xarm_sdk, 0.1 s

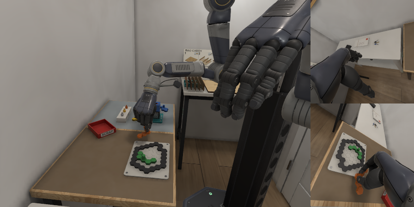R 399 -200 67, -1 -1 -100, 79 61 -1, 0, tips 15 36 124, 16 57 125, 7 45 63, -10 43 56, -22 42 51. L 462 202 348, 0 0 -100, -100 0 0, 96, tips 15 12 123, 21 -106 124, 4 -106 125, -13 -107 122, -28 -104 102. Base. Camera 718 345 443, -50 -77 -39, -85 53 3
right.set_servo_cartesian([398.6, -199.7, 67.4, -179.5, 0.1, 127.6])
right.set_gripper_position(0)
right.move_thumb(14.8, 36.1, 123.8)
right.move_index(16.0, 56.7, 125.1)
right.move_middle(6.9, 44.8, 63.1)
right.move_ring(-10.1, 42.6, 55.9)
right.move_little(-22.0, 42.1, 50.9)
left.set_servo_cartesian([461.9, 202.5, 348.1, 179.9, 0.0, -90.0])
left.set_gripper_position(850)
left.move_thumb(15.0, 12.0, 123.1)
left.move_index(21.1, -105.7, 124.2)
left.move_middle(4.0, -106.2, 125.3)
left.move_ring(-12.6, -106.9, 121.5)
left.move_little(-28.2, -104.4, 102.2)
base.move(0.0, 0.0, 0.0)

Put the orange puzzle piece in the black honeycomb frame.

right.set_servo_cartesian([408.0, -185.4, 68.0, -179.4, 0.0, 119.1])
right.move_thumb(16.8, 48.7, 119.8)
right.move_index(17.8, 44.6, 120.2)
right.move_middle(6.8, 44.8, 63.0)
right.move_ring(-10.3, 42.8, 55.5)
right.move_little(-21.6, 42.1, 51.1)
base.move(-0.2, -0.1, 0.0)
